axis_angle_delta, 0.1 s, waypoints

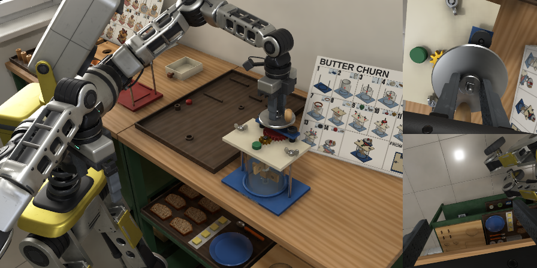R 250 -198 331, 0 0 -100, -91 41 0, 110. L 509 288 237, 1 0 -100, 39 92 0, 27. Base. Camera 756 -806 970, -33 75 -58, 93 35 -7

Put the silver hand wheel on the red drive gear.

right position: -0.1 0.0 0.0
left position: -0.1 -0.1 0.2; rotation: -0.68 0.72 0.12 0.3; gripper: 0.0
base: 0.0 0.0 0.0
